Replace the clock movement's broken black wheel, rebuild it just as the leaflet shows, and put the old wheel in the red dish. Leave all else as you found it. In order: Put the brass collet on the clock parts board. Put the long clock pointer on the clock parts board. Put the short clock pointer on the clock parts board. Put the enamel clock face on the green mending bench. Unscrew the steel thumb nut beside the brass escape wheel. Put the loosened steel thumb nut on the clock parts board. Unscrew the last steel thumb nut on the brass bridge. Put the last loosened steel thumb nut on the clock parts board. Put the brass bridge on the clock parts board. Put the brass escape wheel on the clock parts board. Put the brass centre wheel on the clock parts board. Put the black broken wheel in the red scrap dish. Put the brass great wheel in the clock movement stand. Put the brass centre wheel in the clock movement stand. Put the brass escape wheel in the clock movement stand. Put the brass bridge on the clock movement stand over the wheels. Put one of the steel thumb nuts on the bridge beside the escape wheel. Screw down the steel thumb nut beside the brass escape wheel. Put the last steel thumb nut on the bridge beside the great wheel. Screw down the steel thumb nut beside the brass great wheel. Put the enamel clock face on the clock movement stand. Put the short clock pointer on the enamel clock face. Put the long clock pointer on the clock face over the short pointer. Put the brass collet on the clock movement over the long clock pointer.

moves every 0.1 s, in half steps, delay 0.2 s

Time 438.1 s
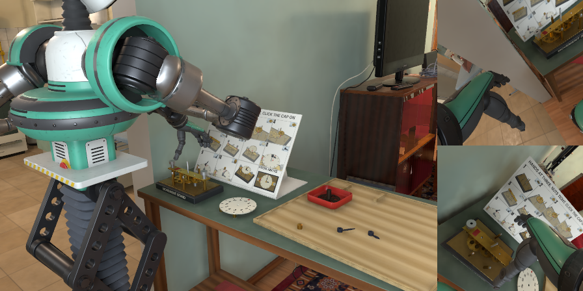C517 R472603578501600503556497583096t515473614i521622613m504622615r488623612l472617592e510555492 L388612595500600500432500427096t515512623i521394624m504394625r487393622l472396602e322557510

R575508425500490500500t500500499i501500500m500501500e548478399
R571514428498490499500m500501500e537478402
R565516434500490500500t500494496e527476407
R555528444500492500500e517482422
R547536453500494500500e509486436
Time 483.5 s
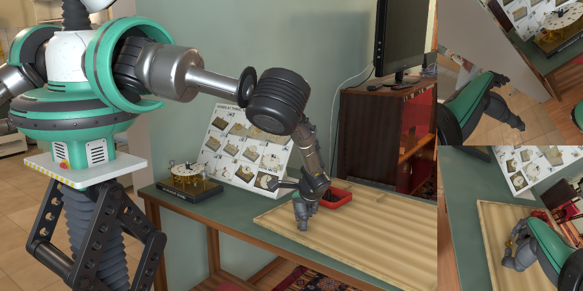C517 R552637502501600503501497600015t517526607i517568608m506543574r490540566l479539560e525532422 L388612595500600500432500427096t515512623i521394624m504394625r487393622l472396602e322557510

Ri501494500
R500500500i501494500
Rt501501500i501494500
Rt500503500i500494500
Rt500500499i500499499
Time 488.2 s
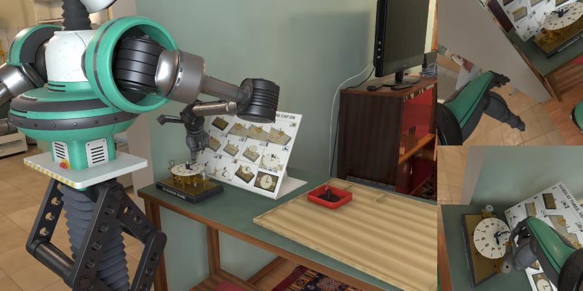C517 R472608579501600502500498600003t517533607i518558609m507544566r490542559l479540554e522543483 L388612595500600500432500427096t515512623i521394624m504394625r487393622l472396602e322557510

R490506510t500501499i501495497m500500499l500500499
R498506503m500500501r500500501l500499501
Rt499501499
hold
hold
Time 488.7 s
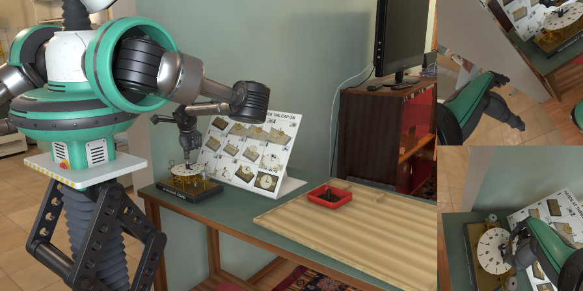C517 R467609584501600502500498600003t518532607i518558608m507544565r490542558l478541553e517545490 L388612595500600500432500427096t515512623i521394624m504394625r487393622l472396602e322557510

hold
hold
R498506496
R497514494
R498514496
R500512500
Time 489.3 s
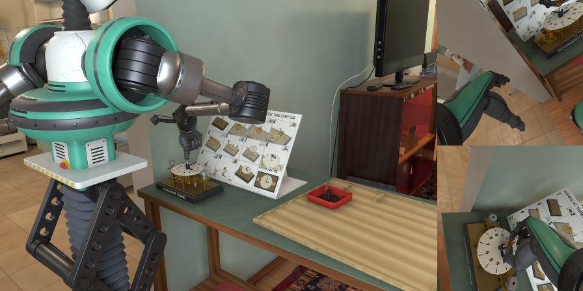C517 R467610583501600503500497600003t517532607i518558608m507544566r490542559l478540553e517546490 L388612595500600500432500427096t515512623i521394624m504394625r487393622l472396602e322557510

hold
R500502500
hold
hold
R500504500t500503498i501494496l501500500
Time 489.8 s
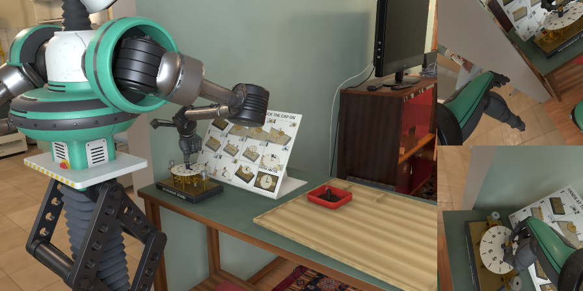C517 R467613583501600503500497600003t517532607i518558608m507544566r490542559l478540553e517547490 L388612595500600500432500427096t515512623i521394624m504394625r487393622l472396602e322557510

R500508500t500504498i501493496m500500499r500500499l501501499
R500508500m500500498r500500498l500501498
R500506500
R500506500t500505498i502492495m500501498r500501498
Rt500506497i502490494
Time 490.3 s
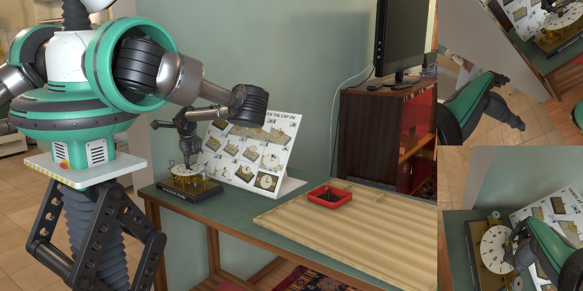C517 R467614583501600503500497600003t517533606i518558609m507544564r490542557l478541552e516548490 L388611595500600500432500427096t515512623i521394624m504394625r487393622l472396602e322557510

Rt500507497i502489494
Rt500508496i502488493
Rt501509495i503487492
Rt501510495
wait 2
R500500500
R500496500
R500494500
Rt500506497i502490494l500500499
Rt500507496i502489493
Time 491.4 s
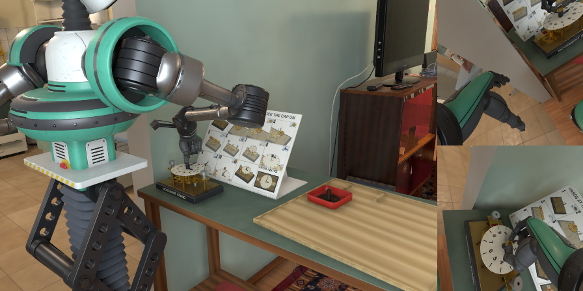C517 R467613583501600502500498600003t517533606i518558609m507545563r490543556l478541551e516548490 L388612595500600500432500427096t515512623i521394624m504394625r487393622l472396602e322557510

Rt500509495i502488492
Rt500507496i502490494
Rt500502499i501496498
R500494500t500499500i500501500
Rt500498500i500502500
Rt500498500
R501498498t500495500i499507500m500499503r500498502l501499502
R501494498t500493500i499509499m500498507r500499504l501498505
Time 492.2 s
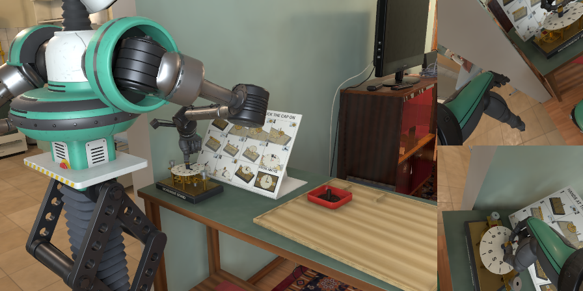C517 R467613583501600503500497600005t517532607i518558609m507545563r490543556l478541550e517547490 L388611595500600500432500427096t515512623i521394624m504394625r487393622l472396602e322557510

R500478500t500496500m500498507r500497504l500499504
R500462500m499500506r500499505l500499506e509476505
R500454500m499500504
R500458500m500500503r500500504l501499504
R500472500m500500502
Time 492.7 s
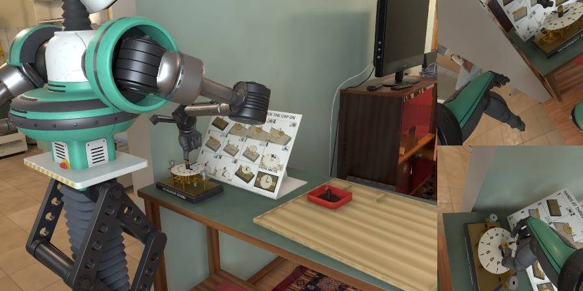C517 R467608583501600503500497600015t517526607i517568608m506543571r490540561l478540556e518545490 L388612595500600500432500427096t515512623i521394624m504394625r487393622l472396602e322557510

R500484500r500500502
R500492500r500500502
hold
hold
hold
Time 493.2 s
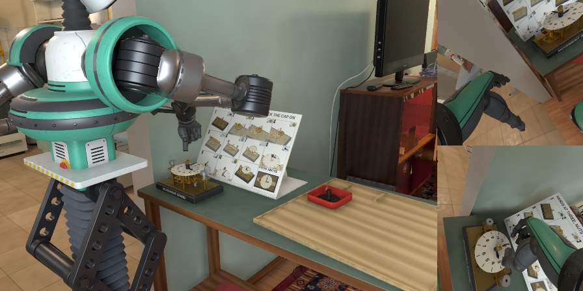C517 R467601583501600503500497600015t517526607i517568608m506543574r490540565l479539560e519541490 L388612595500600500432500427096t515512623i521394624m504394625r487393622l472396602e322557510

hold
R516500484
R533500466499502502500
R554502445499506502500
R568502433498508499500e539486423
R576502426498508499500e538480413
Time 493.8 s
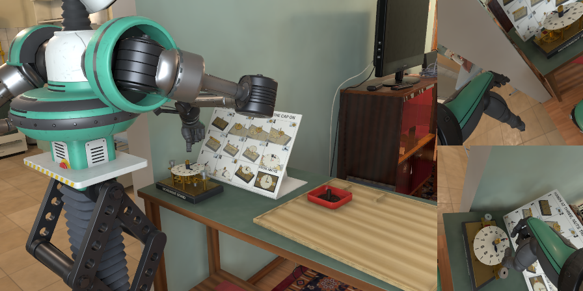C517 R472601578500600502501498600015t517526607i517568608m506543574r490540566l479539560e522541486 L387612595500600500432500427096t515512623i521394624m504394625r487393622l472396602e322557510

R576500426499508502500e532480408
R575502425499508502500e525478406
R576502426497508501500e518478407
R576502426497506501500e509478406
R576502426497506501500e502478407
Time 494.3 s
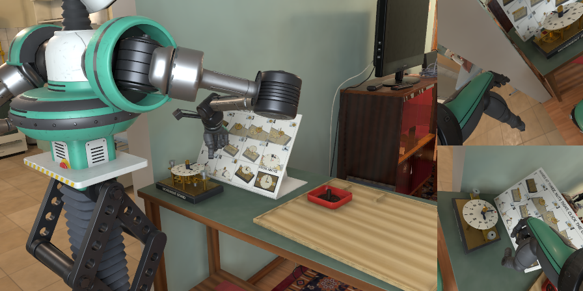C517 R492602558501600502509498600015t517526607i517568608m506543574r490540566l479539560e531537462 L388612595500600500432500427096t515512623i521394624m504394625r487393622l472396602e322557510

R575502425497508501500e498472407
R575502425499508502500e491470414
R576500426500508500500
R576502426498508499500
R576502426497508501500
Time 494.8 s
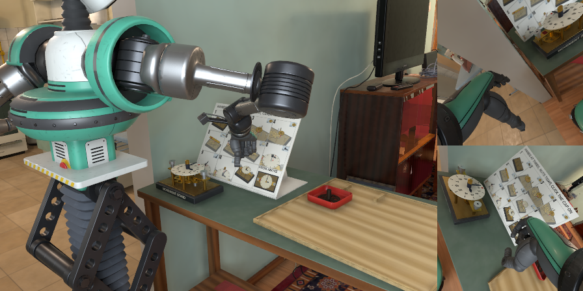C517 R513602538500600501516499599015t517526607i517568608m506543574r490540566l479539560e531530437 L388612595500600500432500427096t515512623i521394624m504394625r487393622l472396602e322557510

R576502426499508502500
R575502428499508502500
R572502430497506501500
R557500445498506499500
R538500462
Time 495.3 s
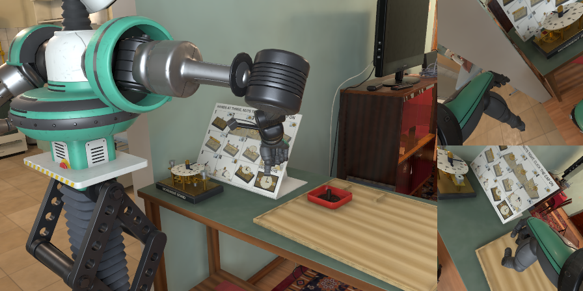C517 R534603518500600500523500597015t517526607i517568608m506543574r490540566l479539560e524523417 L388612595500600500432500427096t515512623i521394624m504394625r487393622l472396602e322557510

R520500481500502500500
hold
R500500500
R500500500
hold
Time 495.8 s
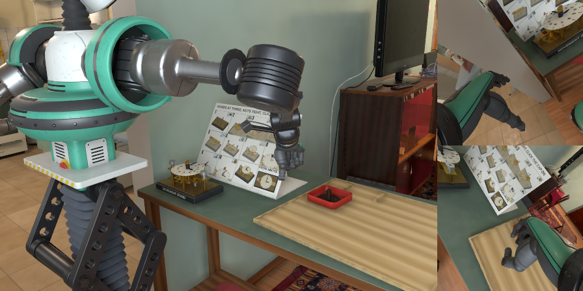C517 R541603511500600500526500597015t517526607i517568608m506543574r490540566l479539560e521521411 L388612595500600500432500427096t515512623i521394624m504394625r487393622l472396602e322557510

hold
hold
hold
hold
hold
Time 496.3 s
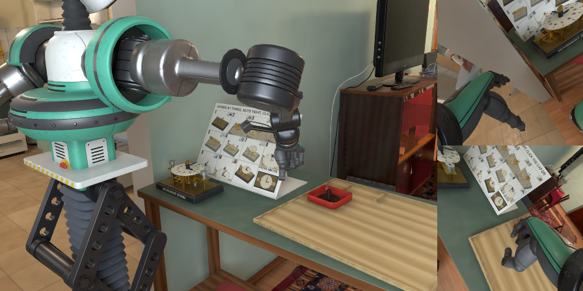C517 R541603511500600500526500597015t517526607i517568608m506543574r490540566l479539560e521521411 L388612595500600500432500427096t515512623i521394624m504394625r487393622l472396602e322557510

hold
hold
hold
hold
hold
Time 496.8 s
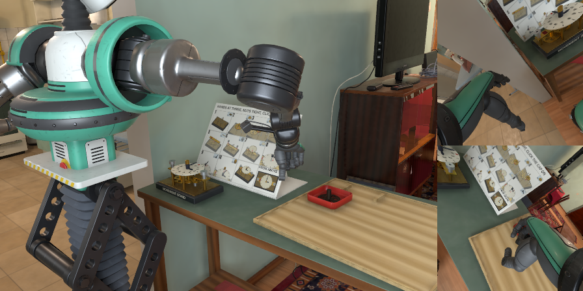C517 R541603511500600500526500597015t517526607i517568608m506543574r490540566l479539560e521521411 L388612595500600500432500427096t515512623i521394624m504394625r487393622l472396602e322557510

done
